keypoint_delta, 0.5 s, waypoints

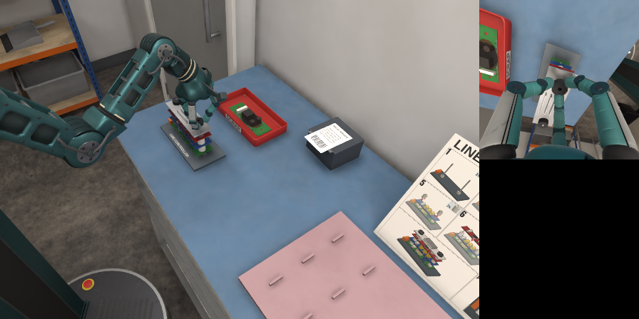R -120 649 737, 0 100 0, -92 0 -39, 22, tips 0 -19 151, 17 10 152, -17 10 151. Base. Camera 790, -1 74 67, 100 1 0

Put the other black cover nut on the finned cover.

R500512500485500494513500506t500508496i487493493m512494494 B500500500
